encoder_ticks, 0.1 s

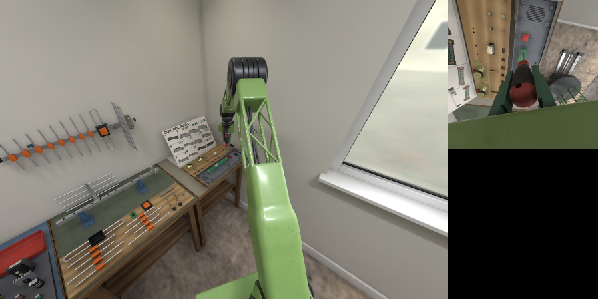R joints 8 43 86 -1 50 26, 945 -119 175, 0 -1 -100, -54 -84 1, 32. Torso joints 615. Base. Camera 25 170 760, 79 -23 -56, -28 -96 0
2134,2540,3027,2042,2623,2339,32,615,0,0,2048

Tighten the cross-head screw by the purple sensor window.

2133,2539,3029,2039,2620,2120,0,615,0,0,2048
